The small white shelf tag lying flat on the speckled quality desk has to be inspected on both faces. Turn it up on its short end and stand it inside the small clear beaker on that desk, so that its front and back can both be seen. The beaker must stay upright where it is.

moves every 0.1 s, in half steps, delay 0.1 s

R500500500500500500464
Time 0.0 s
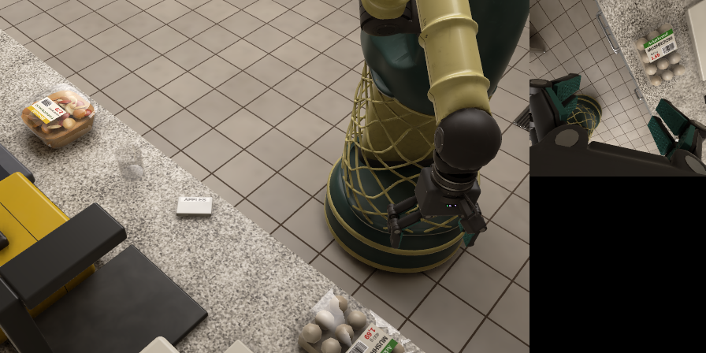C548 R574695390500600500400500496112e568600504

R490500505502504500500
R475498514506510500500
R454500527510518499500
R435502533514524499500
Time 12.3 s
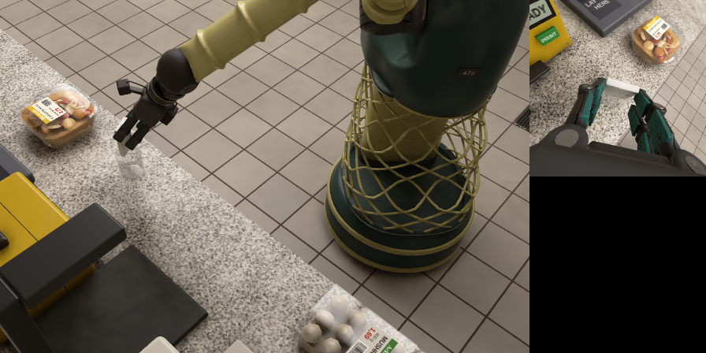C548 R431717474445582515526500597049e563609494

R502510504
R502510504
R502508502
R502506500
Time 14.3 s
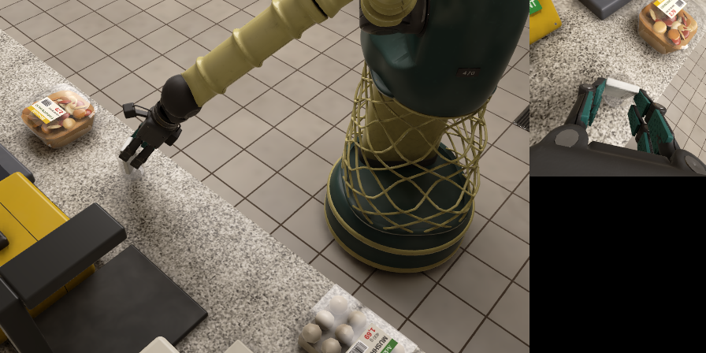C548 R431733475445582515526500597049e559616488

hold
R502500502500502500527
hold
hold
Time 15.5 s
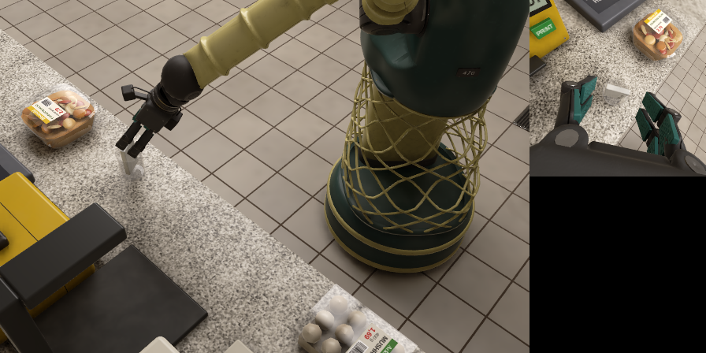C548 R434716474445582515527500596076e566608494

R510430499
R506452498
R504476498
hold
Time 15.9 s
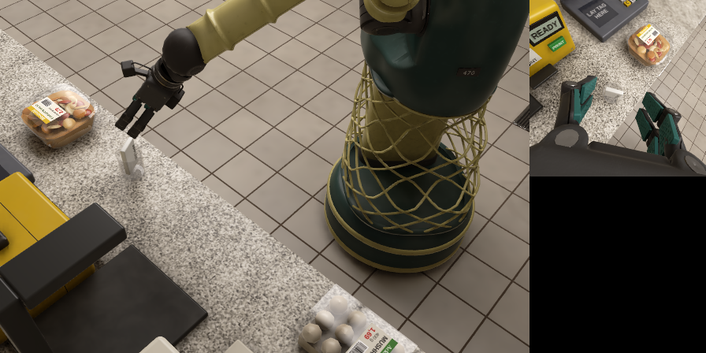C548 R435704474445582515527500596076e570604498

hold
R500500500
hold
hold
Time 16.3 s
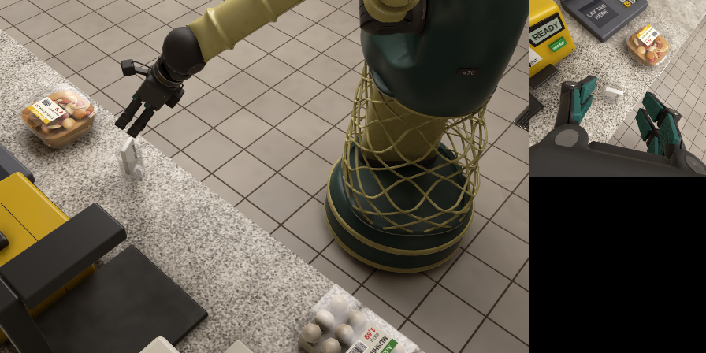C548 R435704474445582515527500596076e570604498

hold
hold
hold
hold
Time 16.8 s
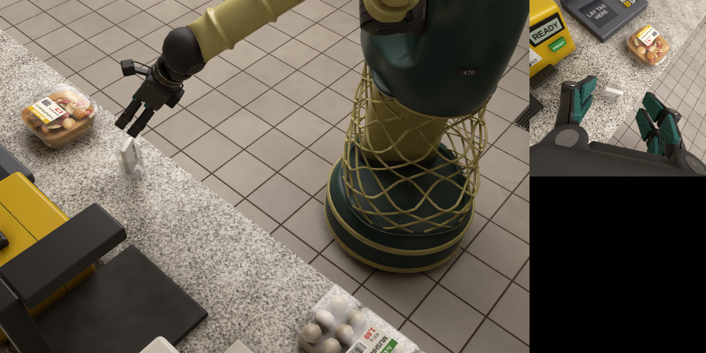C548 R435704474445582515527500596076e570604498

done
